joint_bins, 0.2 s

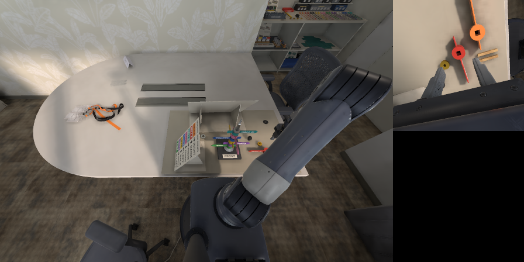R joints 44 48 90 0 42 -133, 387 -314 130, -1 0 -100, -100 1 1, 55. Torso joints 545. Base. Head 0 56. Camera 12 152 818, 56 0 -83, 0 -100 0

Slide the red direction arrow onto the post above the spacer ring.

128 141 127 128 115 128 128 128 128 128 128 128 128
